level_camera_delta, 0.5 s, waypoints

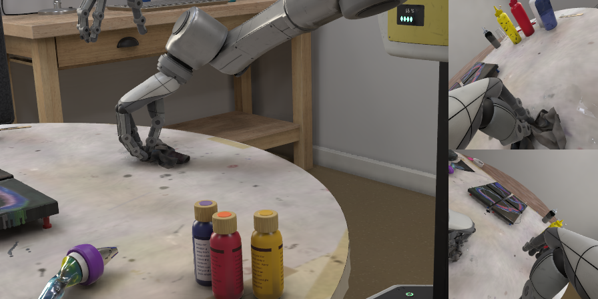R -218 145 1451, 0 100 0, -78 0 -62, 104, tips 9 -10 133, 25 112 135, 7 113 135, -11 113 131. L -162 341 1261, 0 100 0, 99 0 15, 0, tips 17 -43 134, 26 -55 136, 5 -53 136, -11 -52 131. Camera 357, -1 26 96, 100 5 0

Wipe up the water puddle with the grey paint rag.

R500500500500500500500 L486500516500500500501t503474488i495517493m500509495r500500500
